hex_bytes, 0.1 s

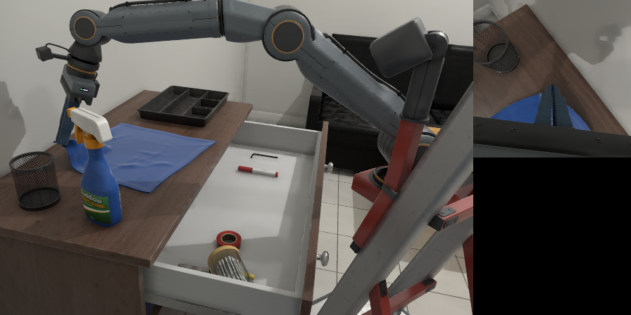R -399 399 842, -33 94 -12, -50 -7 86, 4. Camera 628, 2 45 89, 100 -5 0

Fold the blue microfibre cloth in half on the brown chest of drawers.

7E37A27937F780D72DFFF
